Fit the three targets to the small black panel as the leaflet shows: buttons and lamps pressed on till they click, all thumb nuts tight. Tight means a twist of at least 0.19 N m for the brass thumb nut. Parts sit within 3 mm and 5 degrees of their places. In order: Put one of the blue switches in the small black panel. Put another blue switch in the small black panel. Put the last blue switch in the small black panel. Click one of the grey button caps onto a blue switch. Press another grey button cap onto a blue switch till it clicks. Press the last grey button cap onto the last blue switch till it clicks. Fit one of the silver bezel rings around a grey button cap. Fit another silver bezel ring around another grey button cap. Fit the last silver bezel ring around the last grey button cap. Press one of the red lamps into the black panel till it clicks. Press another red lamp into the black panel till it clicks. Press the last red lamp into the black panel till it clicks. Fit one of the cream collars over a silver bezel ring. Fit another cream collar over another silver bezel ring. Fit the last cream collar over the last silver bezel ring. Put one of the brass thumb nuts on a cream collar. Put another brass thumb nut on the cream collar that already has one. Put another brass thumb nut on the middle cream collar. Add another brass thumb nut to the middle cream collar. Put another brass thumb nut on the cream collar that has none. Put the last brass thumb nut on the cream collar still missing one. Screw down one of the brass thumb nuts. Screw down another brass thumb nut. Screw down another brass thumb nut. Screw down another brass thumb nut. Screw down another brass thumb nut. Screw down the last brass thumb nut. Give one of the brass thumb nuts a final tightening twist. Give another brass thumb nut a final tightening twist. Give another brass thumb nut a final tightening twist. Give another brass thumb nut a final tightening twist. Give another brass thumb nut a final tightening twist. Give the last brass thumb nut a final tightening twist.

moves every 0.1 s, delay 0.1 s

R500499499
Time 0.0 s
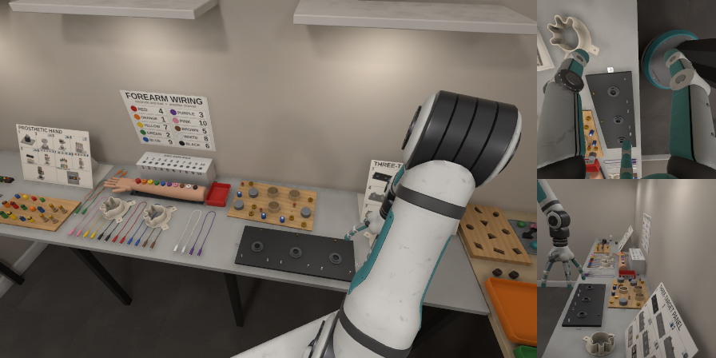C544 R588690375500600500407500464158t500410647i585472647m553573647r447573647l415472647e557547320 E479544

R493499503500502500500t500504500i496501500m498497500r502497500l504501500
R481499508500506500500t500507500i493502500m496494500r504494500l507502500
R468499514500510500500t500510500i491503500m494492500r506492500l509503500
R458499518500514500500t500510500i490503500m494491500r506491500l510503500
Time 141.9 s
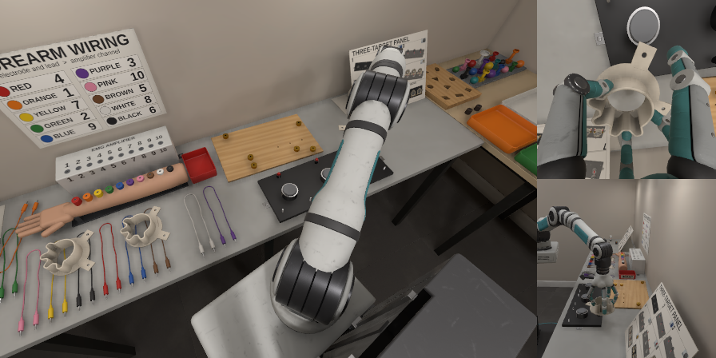C553 R593674446500600500414500551073t500456646i590471645m526536646r474537646l410471645e552578358 E463554

R501498472500469501500
R501498471500469501500
R501499471500469500500
R500499471500468500500t500527490m484479491
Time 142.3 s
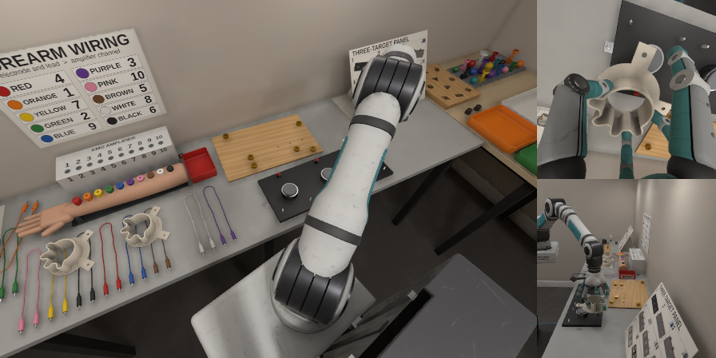C553 R593673436499600500401499513073t500456646i590471645m526536646r474537646l410471645e552568351 E463554

R500500471500468500500
R500501472500469501500
R500505475500470501500
R500510479500471500500
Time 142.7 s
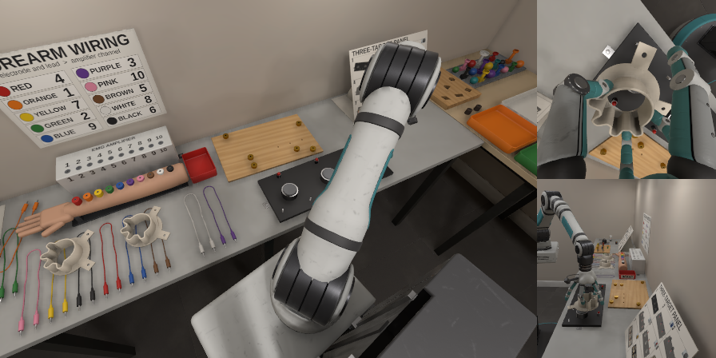C553 R593674424499600500406499466073t500456646i590471645m526536646r474537646l410471645e552561346 E463554

R500516487499478500500
R500518495499487500500
R500517499500494500500
R500512499
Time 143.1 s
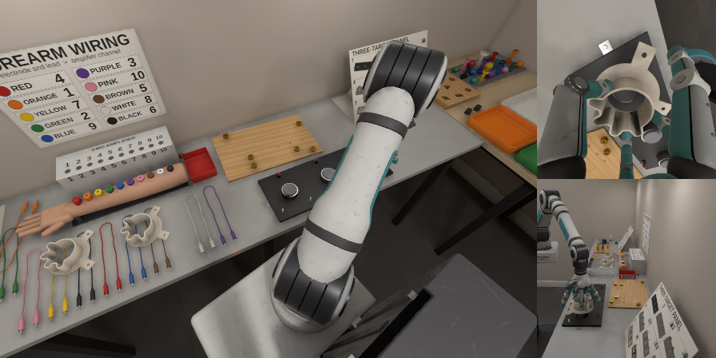C553 R594682420499600498419498441073t500456646i590471645m526536646r474537646l410471645e553563347 E463554

hold
R499500499
hold
hold
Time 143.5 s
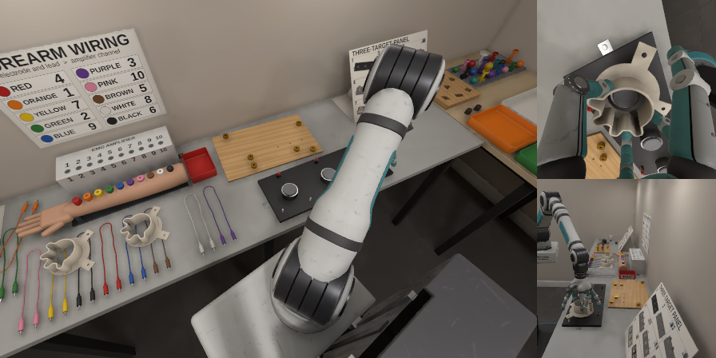C553 R593684420499600499420498440073t500456646i590471645m526536646r474537646l410471645e553564347 E463554

hold
R500500499
R499501499
R499502499
R499503499
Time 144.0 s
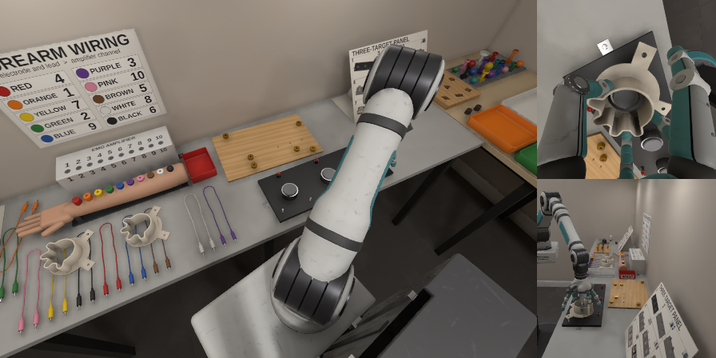C553 R593685420499600499420498441073t500456646i590471645m526536646r474537646l410471645e553564347 E463554

R500504499
R500505499
R500505499
R500504499
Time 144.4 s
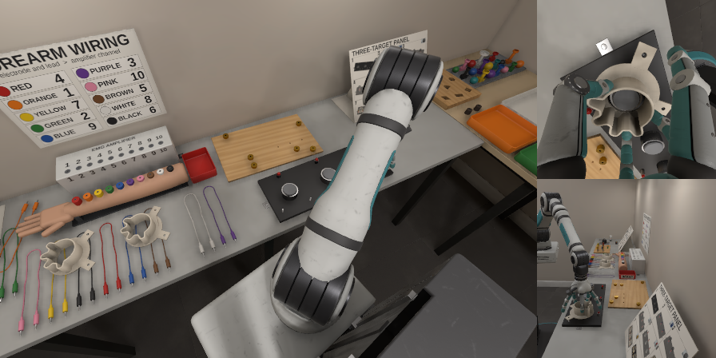C553 R593688420499600499420498441073t500456646i590471645m526536646r474537646l410471645e554565348 E463554

R500504499
R499504499
R499504499
R499504499
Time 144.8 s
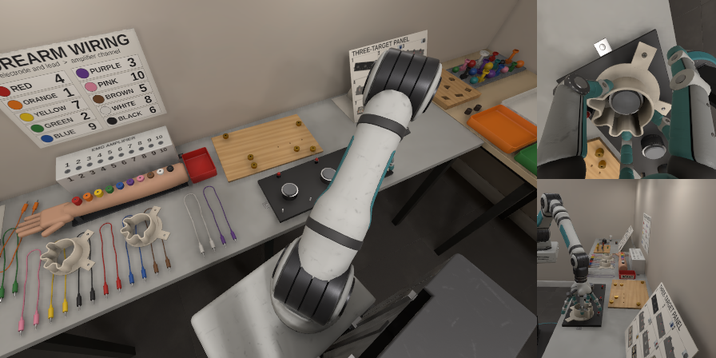C553 R593690420499600499420498441073t500456646i590471645m526536646r474537646l410471645e554566349 E463554

R500505499
R500505499
R500504499
R500505498m483479491r516478490
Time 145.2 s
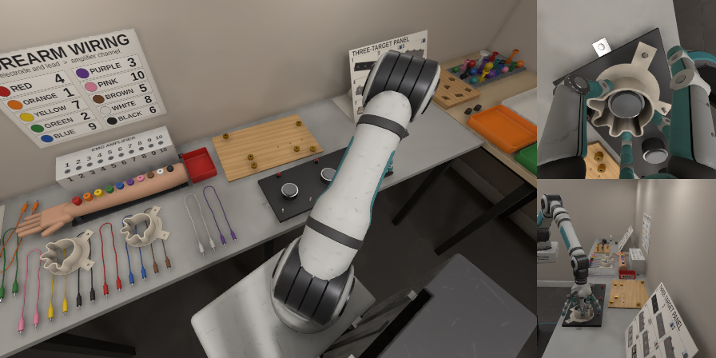C553 R593692420499600499420499441073t500456646i590471645m526536646r474537646l410471645e554567350 E463554

R500499499
hold
hold
hold
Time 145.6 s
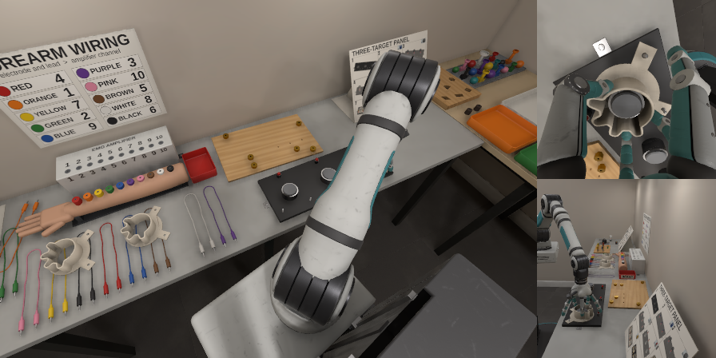C553 R594692420499600499420499441073t500456646i590471645m525536646r473537646l410471645e554567350 E463554

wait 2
Rt500520494m488484494r513484494
Rt500507499m496494499r505494499
Rt500499500m500501500r500500501
Rr500501500
Rm500501500r500501500
Rt500500499
Rt500498500m502502500r499502500
Rt500493500i508497496m505506499r496505499l492497496
Rt500491500i513496492m506507499r495507499l487496492
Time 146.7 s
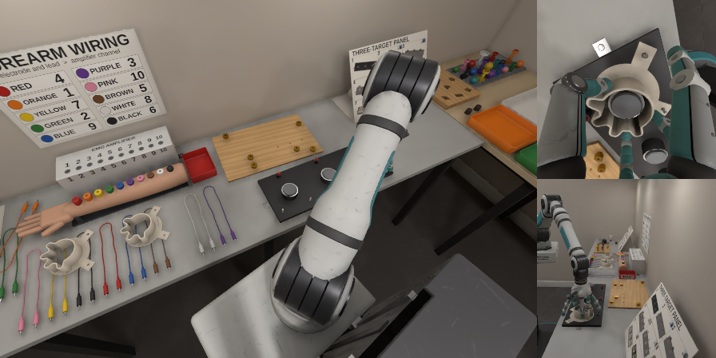C553 R593692420499600499420498441082t500452646i591471645m528540647r471540647l409471645e554567350 E463554

Rt500494501i516494489m504504500r497505500l487496492
Ri514495490r499502500l489496492
Ri512496491l489496491
Rl491497492
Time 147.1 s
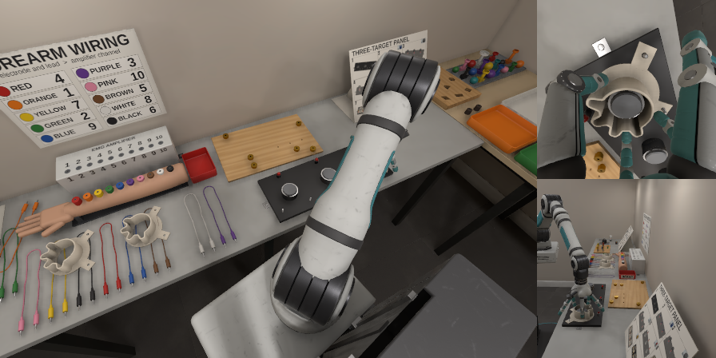C553 R593692420499600499420498441093t500446647i609465633m532544647r468544646l394466635e554567350 E463554

Ri504499496l493498494
Rr500499500
hold
Ri504499496
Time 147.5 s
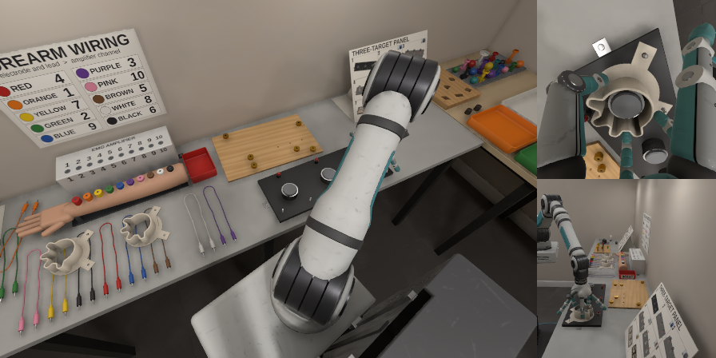C553 R593692420499600499420498441093t500446647i609465632m532544647r468544646l387464629e554567350 E463554

R499497499i504499496
R499486499
R497475498t500498500m501501500r499501500
R484470493500496500500
R468473487500492500500
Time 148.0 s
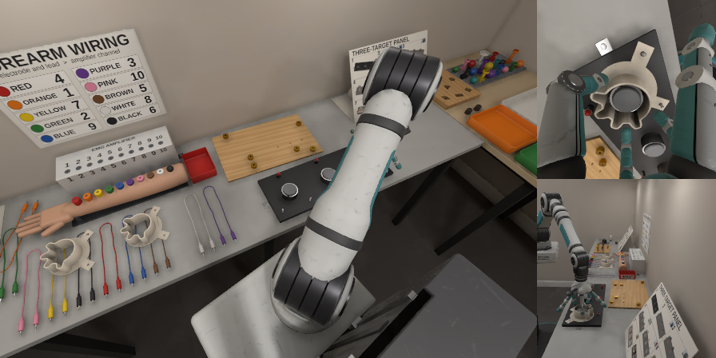C553 R592685419499600499420499440094t500445647i610464632m532544647r468544646l387464629e551562346 E463554

R456483484500489500500
R450493482500488500500r500501500
R449498482500488501500
R449499482500488501500
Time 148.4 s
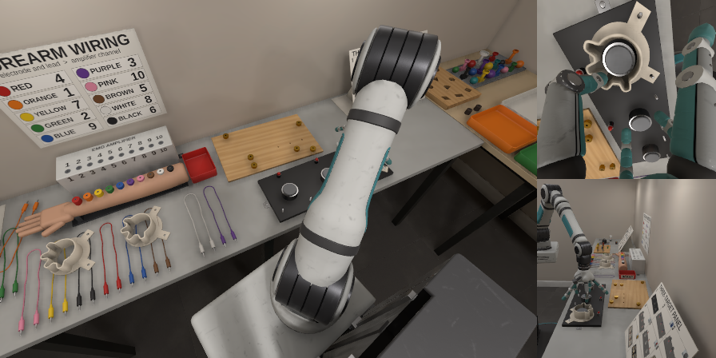C553 R571679412499600499433499426095t500444647i610464632m533545647r467545646l387464629e541551340 E463554

R449499481500488500500
R449499481500488500500
R449499481500488501500
R449499481500488501500
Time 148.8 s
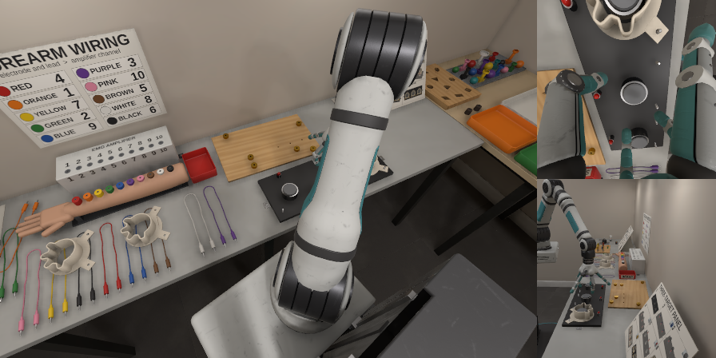C553 R549679404500600499447499415095t500444647i610464632m533545647r467545646l387464629e531545334 E463554

R449499481500488501500
R449499482500488501500
R450499482500488501500
R450499481500488500500
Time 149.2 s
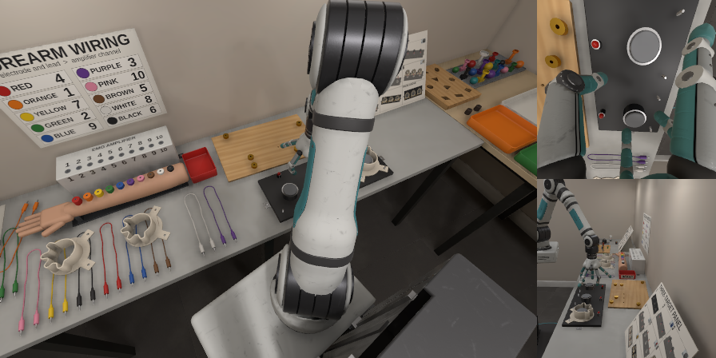C553 R529679397500600499461499408095t500444647i610464632m533545647r467545646l387464629e522541329 E463554

R449500481500488500500
R449499482500488501500
R450499482500488501500
R450499482500488501500
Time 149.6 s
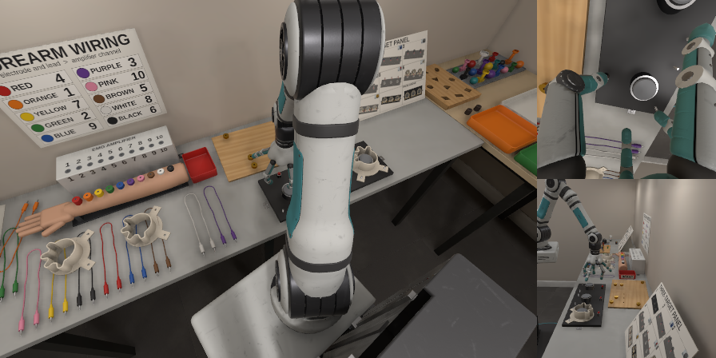C553 R507679390500600500479500402095t500444647i610464632m533545647r467545646l387464629e514538324 E463554

R450500482500488501500
R450499482500488501500
R450499482500488501500
R450499482500488501500
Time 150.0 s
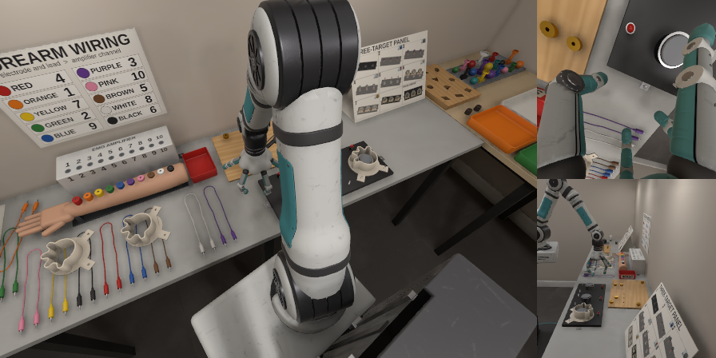C553 R485679382500600500497500400095t500444647i610464632m533545647r467545646l387464629e506538321 E463554

R450499482499488501500
R450499482499488501500
R449500483500488501500
R449500483500488501500
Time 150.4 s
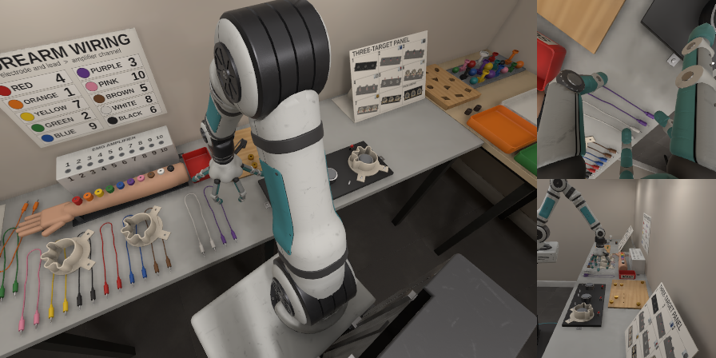C553 R463679374500600500515500401095t500444647i610464632m533545647r467545646l387464629e498539319 E463554

R450499483500488501500
R450499482500488501500
R450499482500488501500
R450499483499488501500
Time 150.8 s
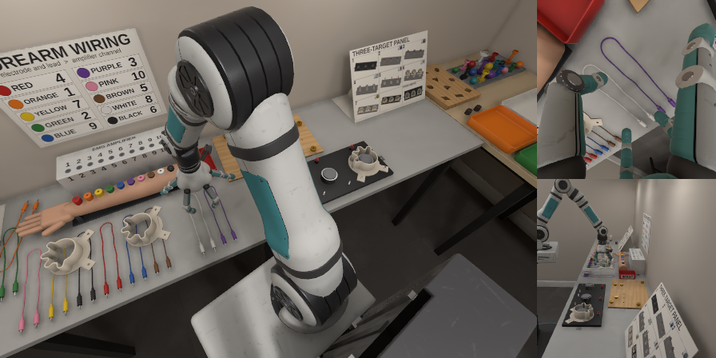C553 R441679366501600500533500406095t500444647i610464632m533545647r467545646l387464629e488541317 E463554

R451499483499488501500
R451499483500488501500
R450499482500488501500
R451499483500488501500
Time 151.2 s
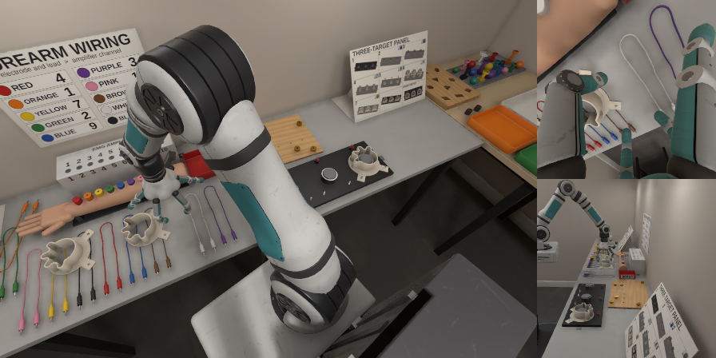C553 R419679359501600500550500413095t500444647i610464632m533545647r467545646l387464629e478546316 E463554

R456499484500489501500
R462499486500491501500
R470499489500493501500
R479499492500495501500
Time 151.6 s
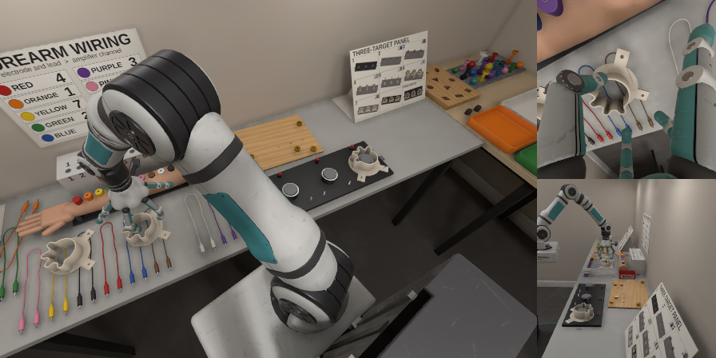C553 R401679352500600500562500422095t500444647i610464632m533545647r467545646l387464629e469552314 E463554

R489498496499497500500
hold
R501499501500500501500
hold
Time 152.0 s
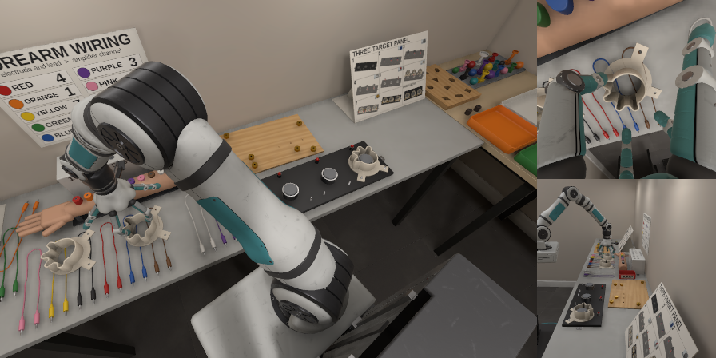C553 R396679351501600500565499424095t500444647i610464632m533545647r467545646l387464629e467553314 E463554

hold
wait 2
R502499500
hold
R502499501
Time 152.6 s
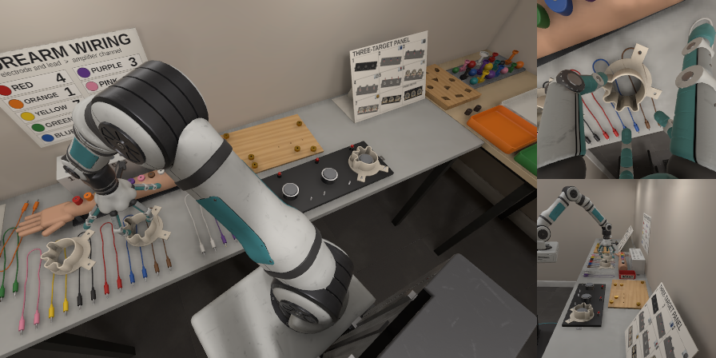C553 R396679351500600500565500424095t500444647i610464632m533545647r467545646l387464629e467553314 E463554

hold
hold
hold
R502505499
R502513498
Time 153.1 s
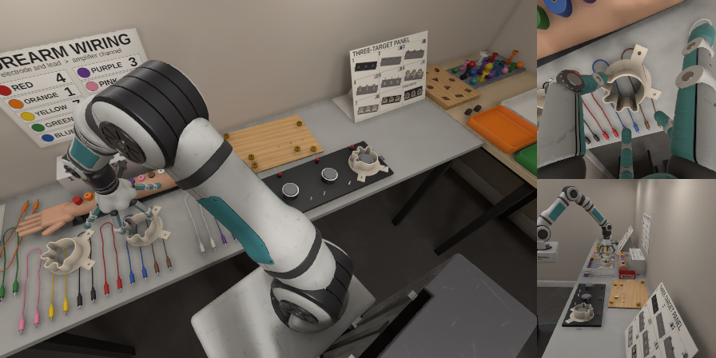C553 R396680351500600500565500424095t500444647i610464632m533545647r467545646l387464629e467553315 E463554

R502521499
R502525499
R501524500
R501520500
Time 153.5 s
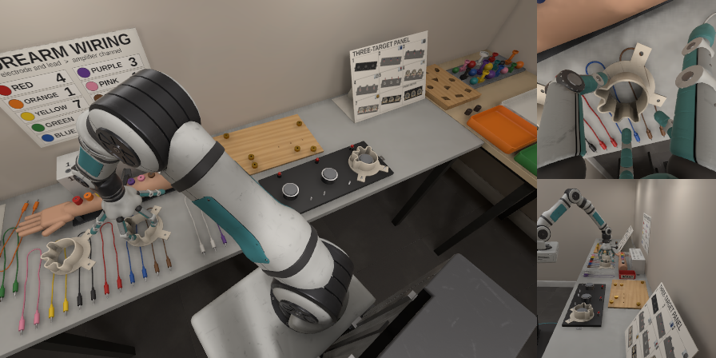C553 R397690351500600500565500424096t500444647i610464632m533545647r467545646l387464629e463558317 E463554

R501513500
R502508499
hold
hold
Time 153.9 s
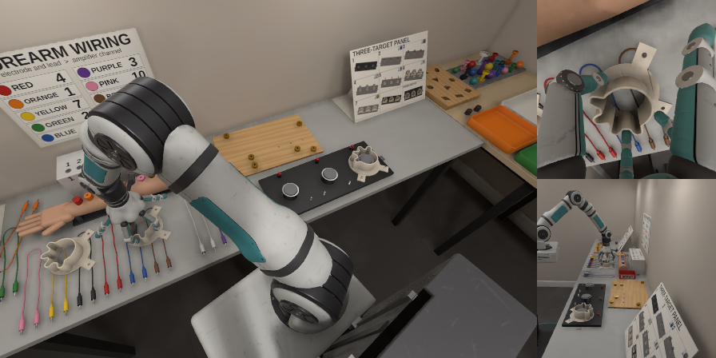C553 R397695351500600500565500424096t500444647i610464632m533545647r467545646l387464629e461560318 E463554

R501499500
Rt500503500i503499497m498497500r502497500
Rt500507500m496494500r504494500
Rt500510500m494492500r506492500
Rt500512500m493491500r507491500
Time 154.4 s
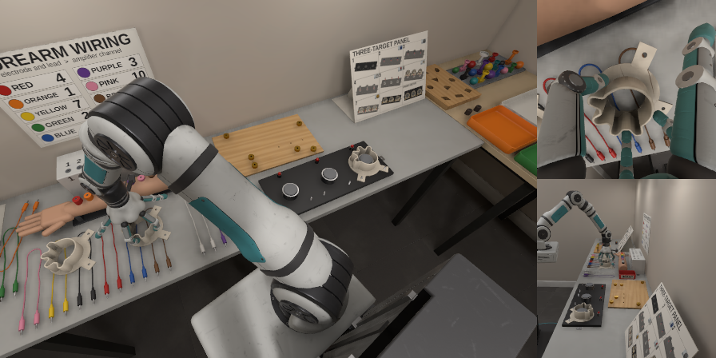C553 R397695351500600500565500424084t500450647i610464632m530540647r471541646l387464629e461560318 E463554

Rt500504499i502499498m498498500r502498500
Rt500512497i500499500m494491498r506491498l504501503
Rt500522492i498501502m489484494r511484494l506502505
Rt500528489i495502504m485479491r515479491l506502505
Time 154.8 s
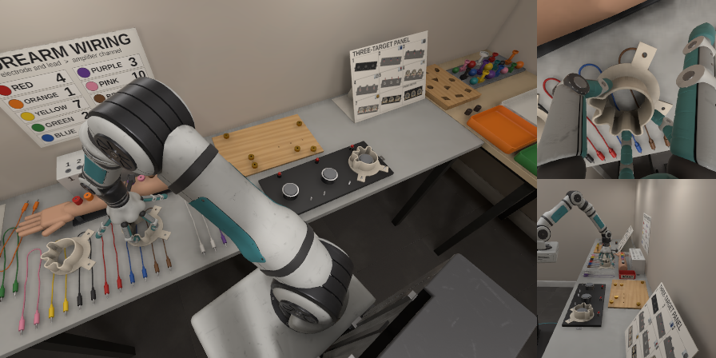C553 R397695351500600500565500424074t500455646i610464632m527536646r473537646l390465632e461560318 E463554

Ri493503506m485480492r515480492l506502505
Rt500527490i493502505m484479492r515479492l506502505
Ri494502505l506502505
Ri494502504l506502504
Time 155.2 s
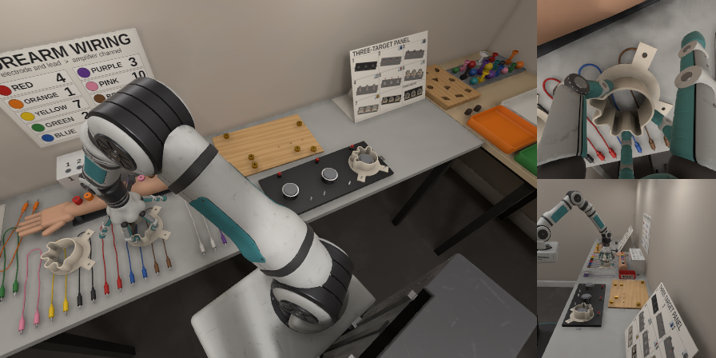C553 R397695351500600500565500424073t500456646i602467639m526536646r473536646l398467638e461560318 E463554

Ri494502504l506502504
R501496500i497501502l507502504
R501492500i497501502l507502504
R501487500
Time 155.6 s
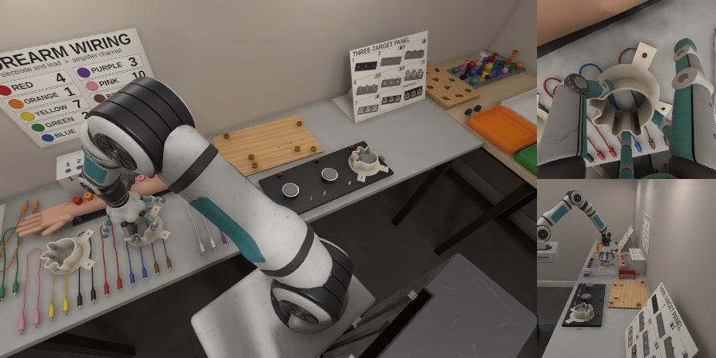C553 R397694351500600500565500424073t500456646i598469641m526536646r473536646l404469642e462559317 E463554

R501481500r516480492l506502503
R501477500
R502477500
R501483500
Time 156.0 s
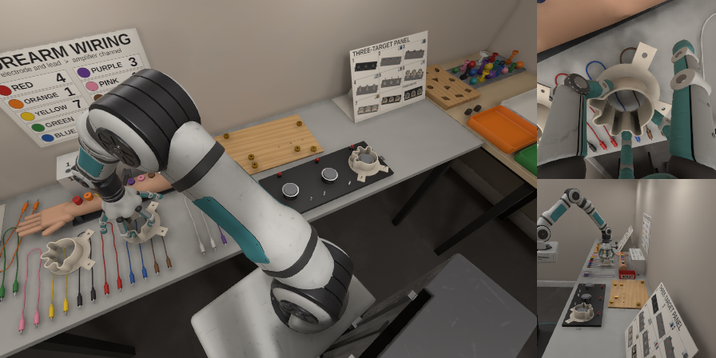C553 R397685351500600500565500424073t500456646i596469642m526536646r474537646l410471645e465555316 E463554

R501492500
R501497500
hold
hold
R505487500
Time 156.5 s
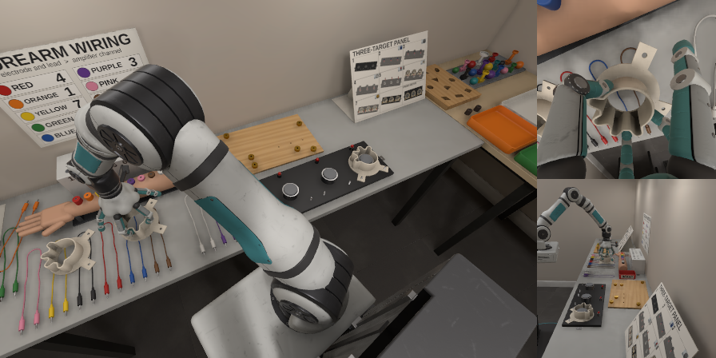C553 R397683351500600500565500424073t500456646i596469642m526536646r474537646l410471645e466554315 E463554

R510478502500501500500
R525479506500507500500
R539488510500513500500
R546494512500517500500
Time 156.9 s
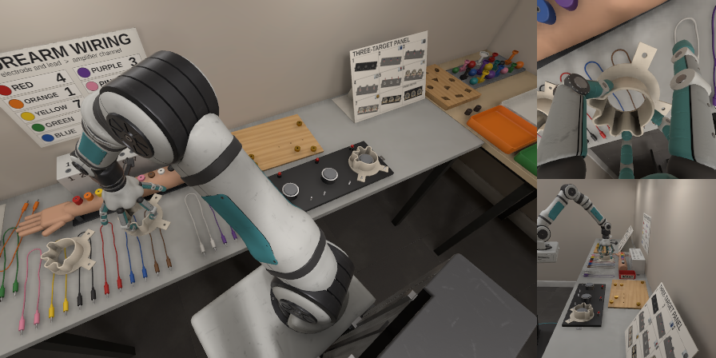C553 R409676354500600500555500416073t500456646i596469642m526536646r474537646l410471645e474548314 E463554

R547498513500518500500
R547499513500518500500
R547499512500517499500
R548499512500517499500
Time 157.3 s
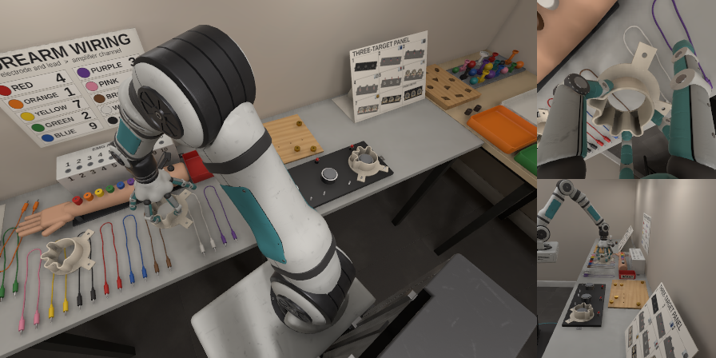C553 R426676359500600500534500406073t500456646i596469642m526536646r474537646l410471645e484542314 E463554

R547499512500518500500
R547498512500518500500
R547498512500518499500
R547499512500518499500
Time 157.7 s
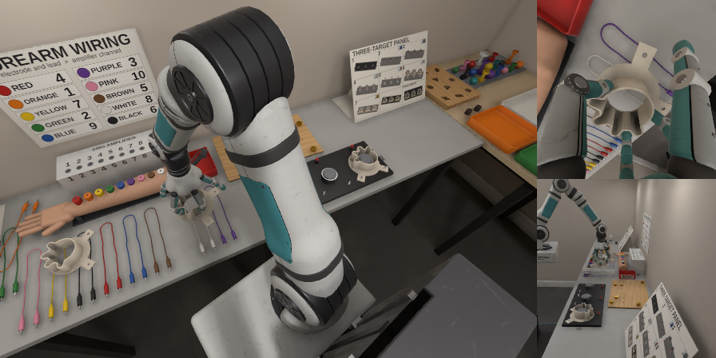C553 R446676364499600500507500400073t500456646i596469642m526536646r474537646l410471645e494538314 E463554

R547499513500517500500
R547499513500517500500
R547499512500518499500
R547499512500518499500
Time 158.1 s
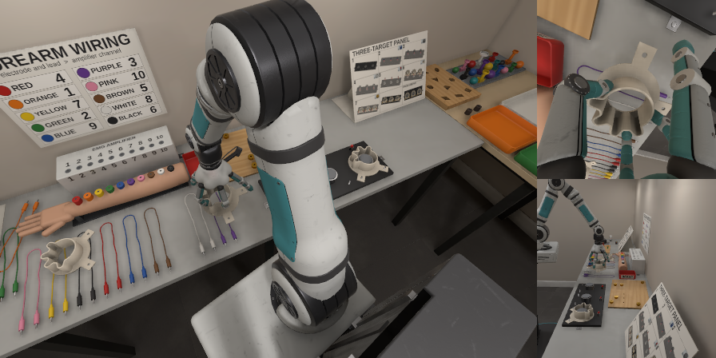C553 R466676370499600500480499402073t500456646i596469642m526536646r474537646l410471645e502536314 E463554

R547499512500517499500
R547499512500517499500
R547499513500518499500
R547499513500518499500
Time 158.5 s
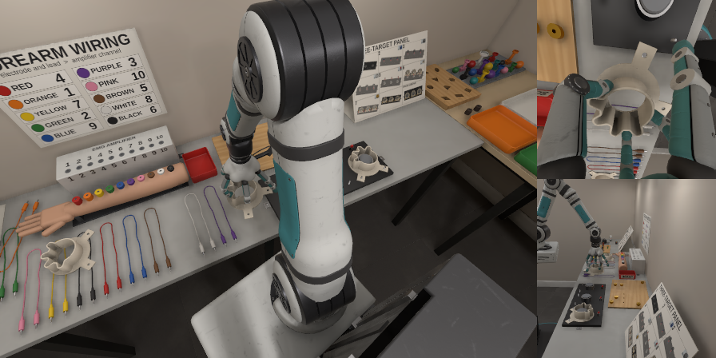C553 R486676375499600499455499411073t500456646i596469642m526536646r474537646l410471645e509535315 E463554

R547499512500518499500
R546499512500517499500
R546500513500517499500
R545501513500517499500
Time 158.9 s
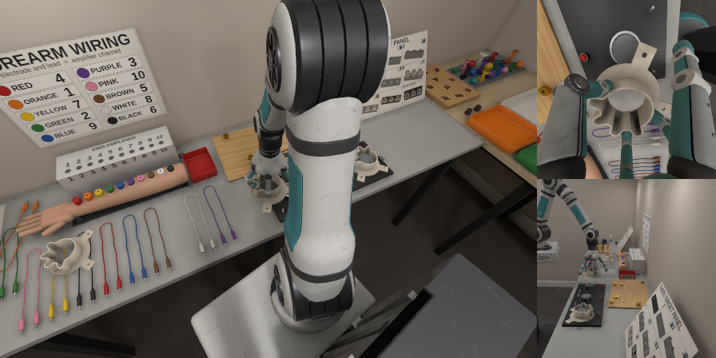C553 R508676382499600499431499428073t500456646i596469642m526536646r474537646l410471645e515535317 E463554

R542503511500516499500
R531510508500512499500m484479491r515479492l501500500
R519516506501508500500
R508517503
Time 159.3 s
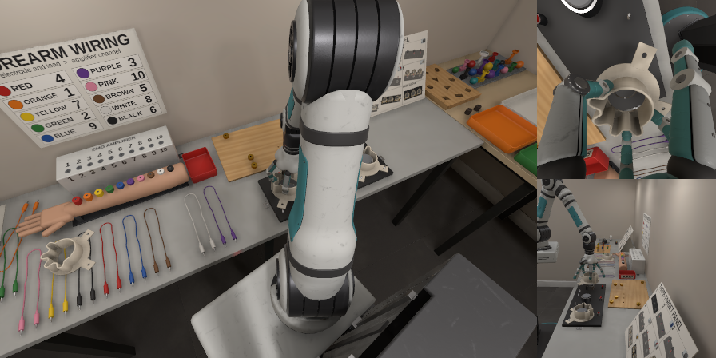C553 R519681385499600499420499440073t500456646i596469642m526536646r474537646l411471645e519537323 E463554

R502513500500501499500
R500507499
hold
hold
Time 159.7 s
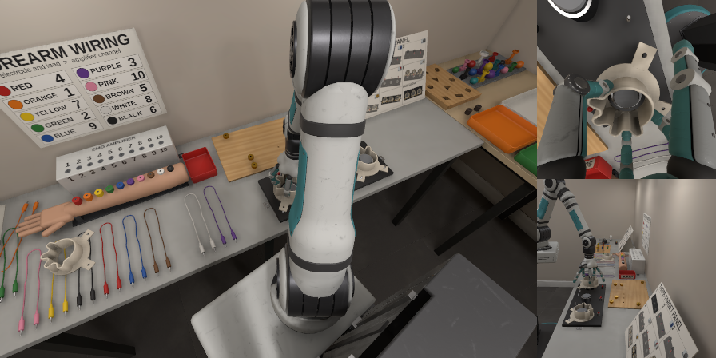C553 R520684385500600499420499440073t500456646i596469642m526536646r474537646l411471645e520539326 E463554

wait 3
R500499499
hold
R500499499
R500499499
hold
hold
R500500499
R500501499500500501500
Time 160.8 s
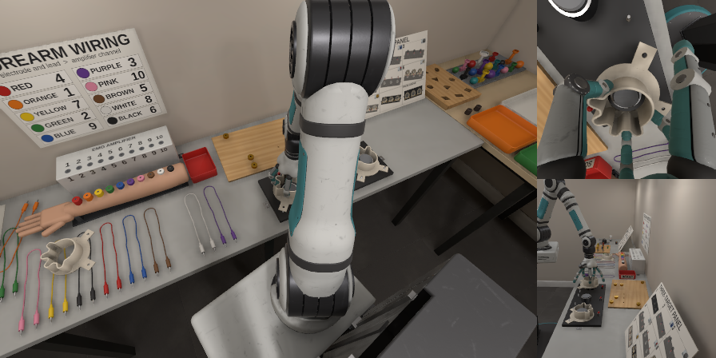C553 R519684385500600499420499440073t500456646i596469642m526536646r474537646l411471645e519539326 E463554

R500503499
R500504500
R500505500
R500505499
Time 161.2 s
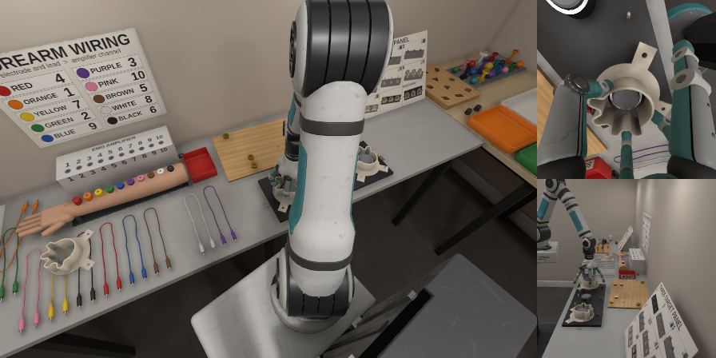C553 R519687385499600499420498440073t500456646i596469642m526536646r474537646l411471645e520540328 E463554

R501505499
R501504499
R500504499
R500505499
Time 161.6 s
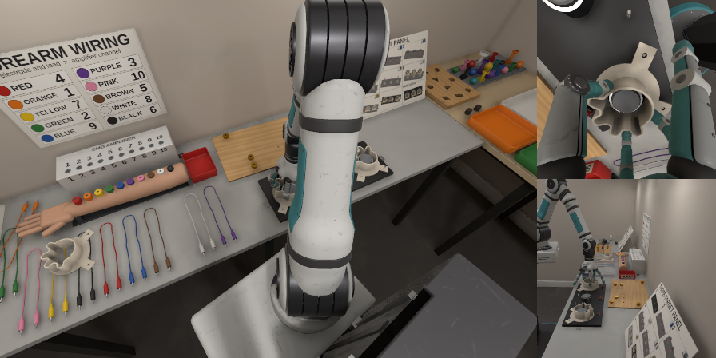C553 R519689385499600499420499440073t500456646i596469642m526536646r474537646l411471645e520541330 E463554

R500505499t500526491m483479491r516480492
R501505500
R500505500
R500505499
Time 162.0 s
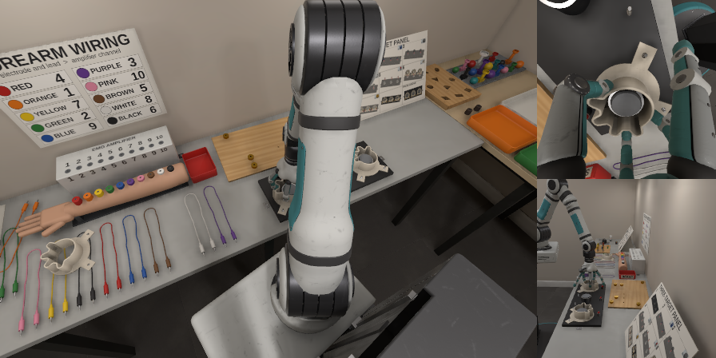C553 R519692385499600499420499440073t500456646i596469642m526536646r474537646l411471645e520542332 E463554

R500505499
R500499499
hold
hold
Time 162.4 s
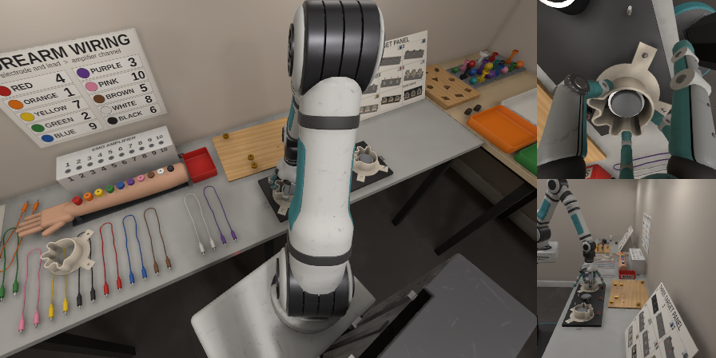C553 R519691385499600499420499440073t500456646i596469642m526536646r474537646l411471645e520542332 E463554

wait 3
R501500499t500516495m490487495r510487496
Rt500503500m498498500r502498500
Rt500499500m500501500r500501500
hold
Rt500499500m500501500r500500499
Rr500501500
Rt500496500i501500499m503503500r498503500l498500499
